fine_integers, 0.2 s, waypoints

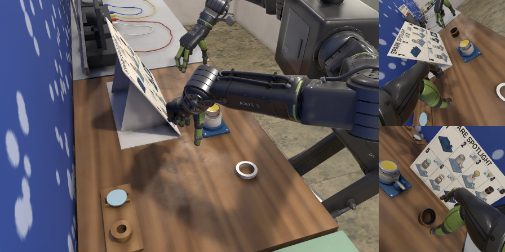R 374 -187 123, 0 0 -100, 88 47 0, 82, tips 15 -2 125, 23 95 127, 6 96 125, -10 40 66, -22 39 60. L 416 216 145, 0 0 -100, -33 94 0, 66, tips 15 -6 124, 24 -87 126, 7 -88 125, -10 -40 66, -21 -39 59. Base. Camera 464 843 658, -6 -78 -62, -100 8 0
37406,-18718,12326,-16115,-26954,76,8247,1528,-207,12454,2324,9480,12742,591,9599,12550,-985,3996,6623,-2156,3899,5988,41596,21618,14475,5225,-30961,27,6615,1466,-632,12428,2386,-8737,12558,657,-8756,12528,-995,-4016,6594,-2132,-3901,5930,0,0,0

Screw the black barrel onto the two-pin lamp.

37408,-18994,9065,-15473,-27308,-62,7999,1528,499,12508,2325,9732,12691,591,9257,12551,-984,3997,6506,-2099,3904,5873,41601,21627,14468,5223,-30960,29,6621,1461,-661,12428,2388,-8719,12559,653,-8767,12528,-1000,-4091,6598,-2103,-3915,5855,6,14,0
